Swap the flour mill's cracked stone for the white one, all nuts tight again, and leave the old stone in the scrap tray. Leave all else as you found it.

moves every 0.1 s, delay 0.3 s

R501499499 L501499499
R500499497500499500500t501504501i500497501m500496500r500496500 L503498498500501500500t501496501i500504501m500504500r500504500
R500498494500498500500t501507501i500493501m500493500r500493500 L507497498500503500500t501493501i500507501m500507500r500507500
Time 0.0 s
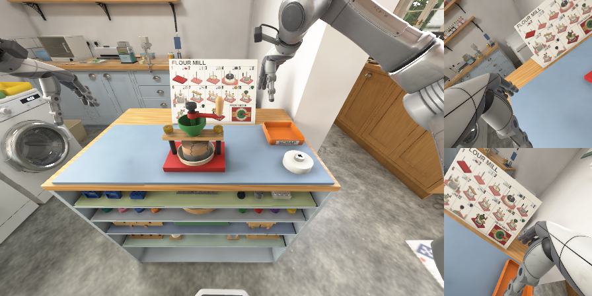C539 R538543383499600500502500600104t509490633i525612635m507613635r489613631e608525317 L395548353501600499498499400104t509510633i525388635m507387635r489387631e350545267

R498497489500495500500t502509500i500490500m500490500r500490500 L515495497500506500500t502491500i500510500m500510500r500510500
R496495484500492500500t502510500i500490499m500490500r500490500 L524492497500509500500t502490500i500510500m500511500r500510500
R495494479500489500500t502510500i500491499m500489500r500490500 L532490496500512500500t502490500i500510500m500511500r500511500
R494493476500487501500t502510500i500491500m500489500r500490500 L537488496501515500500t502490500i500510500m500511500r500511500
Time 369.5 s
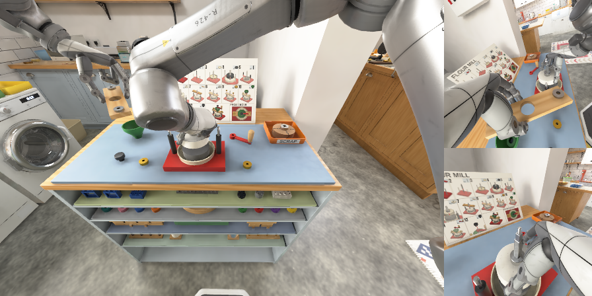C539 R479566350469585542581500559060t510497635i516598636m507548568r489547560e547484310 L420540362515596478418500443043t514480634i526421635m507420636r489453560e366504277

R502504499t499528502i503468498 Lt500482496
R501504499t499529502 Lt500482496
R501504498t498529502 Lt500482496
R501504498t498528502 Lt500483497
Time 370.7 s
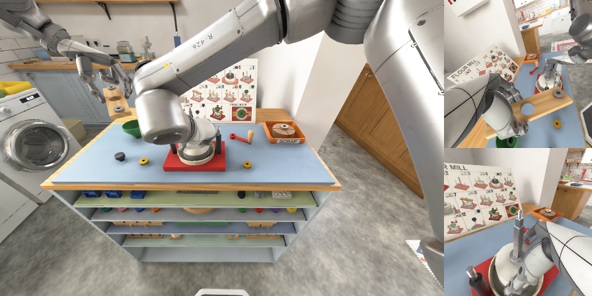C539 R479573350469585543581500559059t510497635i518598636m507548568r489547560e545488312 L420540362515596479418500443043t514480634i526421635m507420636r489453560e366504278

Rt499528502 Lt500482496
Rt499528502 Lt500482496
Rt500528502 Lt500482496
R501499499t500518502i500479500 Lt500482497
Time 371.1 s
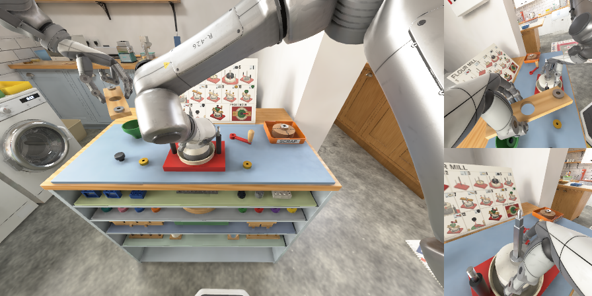C539 R479573350469585543581500559059t510497635i518598636m507548568r489547560e545487312 L420540362515596478418500443043t514480634i526421635m507420636r489453560e366504277

Rt500504501i500495501 Lt500482497
Rt500499500i500501500 Lt500482497
Lt500482496
Rt500501500 Lt500482496
Rt500501500i500500501 Lt500482496
Ri500503500 Lt500482496
Rt500498500i500509499m500499505r500498504 Lt500482497
Rt500496499i499511497m500498507r500497507 Lt500482497
Rt500496499i499507498m500498508r500497507 Lt500482497
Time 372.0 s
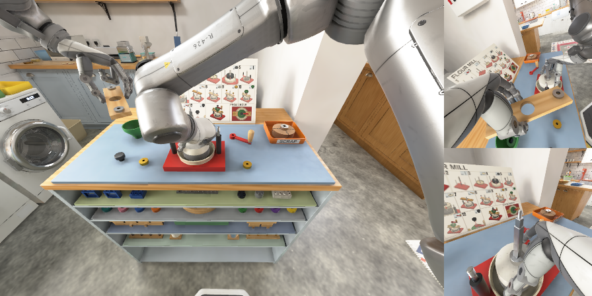C539 R479573350469585542581500559064t509495634i518601637m507548568r489547560e545487312 L420540362515596478418500443043t514480634i526421635m507420636r489453560e366504277

Ri499503499m500500507r500499506 Lt500482496
Rr500500504 Lt500482496
Ri499500500m500501503r500500503 Lt500482496
Lt500482496
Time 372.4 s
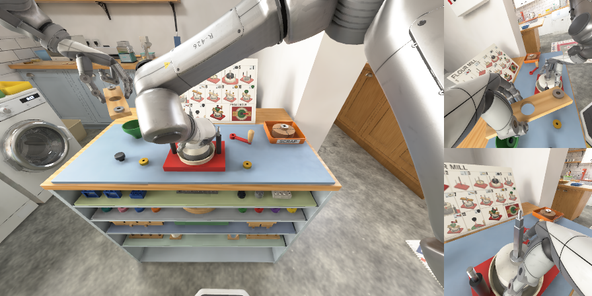C539 R479573350469585542581500559072t509491633i517612634m507546576r489544567e545487312 L420540362515596478418500443043t514480634i526421635m507420636r489453560e366504277

Lt500482496
Lt500482496
Lt500482497
Lt500482497
Lt500482497
Lt500482496
Lt500482496
Lt500482496
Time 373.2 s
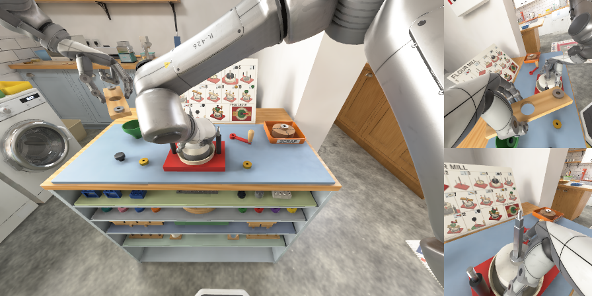C539 R479573350469585542581500559073t509490633i516612634m507547580r489544571e545487312 L420540362515596478418500443043t514480634i526421635m507420636r489453560e366504277

Lt500482496
Lt500482496
Lt500482497
Lt500482497
Lt500482497
Lt500482496
Lt500482496
Lt500482496
Lt500482496
Lt500482496
Lt500482496
Lt500482497
Lt500482497
Lt500482497
Lt500482496
Lt500482496
Lt500482496
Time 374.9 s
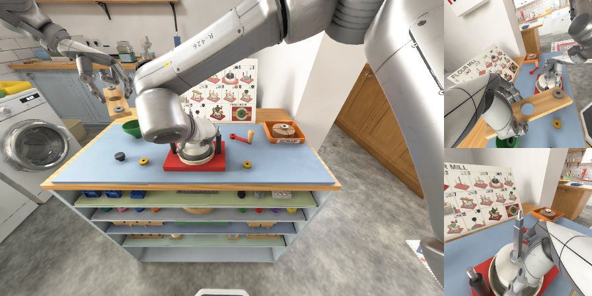C539 R479573350469585542581500559073t509490633i516612634m507547580r489544571e545487312 L420540362515596478418500443043t514480634i526421635m507420636r489453560e366504277

Lt500482496
Lt500482496
Lt500482496
Lt500482497
Lt500482497
Lt500482497
Lt500482496
Lt500482496
Lt500482496
Lt500482496
Lt500482496
Lt500482496
Lt500482497
Lt500482497
Lt501482497i498509499
Lt501482496
Lt501482496
Lt501482496
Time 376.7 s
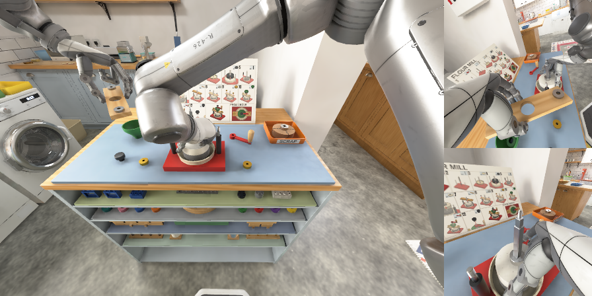C539 R479573350469585542581500559073t509490633i516612634m507547580r489544571e545487312 L420540362515596478418500443043t514480634i526421635m507420636r489453560e366504277

R501496499 Lt500482496
R501491499 Lt500482496
R501480499 Lt500482496
R501470498 Lt500482496
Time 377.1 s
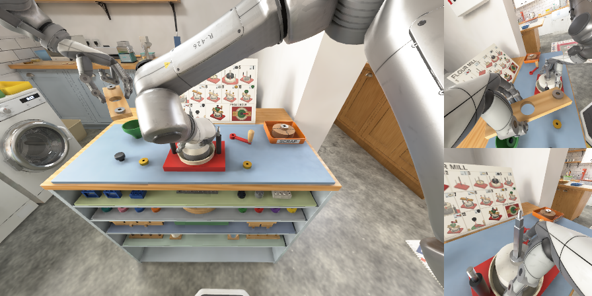C539 R479573350469585542581500559073t509490633i516612634m507547580r489544571e545487312 L420540362515596478418500443043t514479634i525420636m507420636r489453560e366504277

R502461497 Lt500482496i500509498
R503455497 Lt500483496
R504453497 Lt500483496
R505452496 Lt500482496
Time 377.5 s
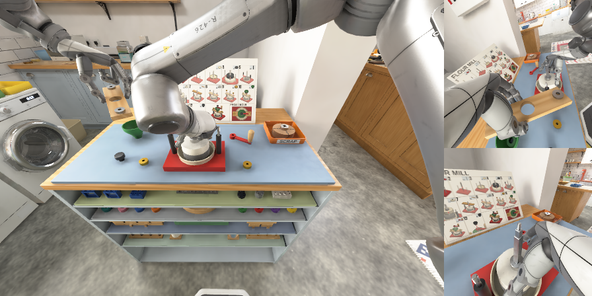C539 R479564350469585542581500559073t509490633i516612634m507547580r489544571e549482308 L420540362515596478418500443043t514479634i525420636m507420636r489453560e366504277

R508452494 Lt500482496
R511454493e516484483 Lt500482497
R516464493499495498500 Lt500482497
R520477494498490496500 Lt500482497
